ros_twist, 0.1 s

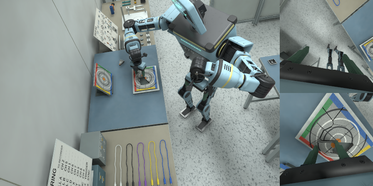R 425 -253 918, 0 0 -100, -32 95 0, 54. L 418 271 1172, -1 0 -100, 0 -100 0, 110. Base. Camera 985 688 2158, -29 -52 -80, -75 64 -15

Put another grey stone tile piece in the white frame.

right_twist: {linear: {x: -0.001, y: 0.020, z: -0.001}, angular: {x: 0.00, y: 0.00, z: 0.00}}
right_gripper: {position: 0.045}
left_twist: {linear: {x: 0.000, y: 0.000, z: 0.000}, angular: {x: 0.00, y: 0.00, z: 0.00}}
left_gripper: {position: 0.110}
cmd_vel: {linear: {x: 0.000, y: 0.000}, angular: {z: 0.00}}
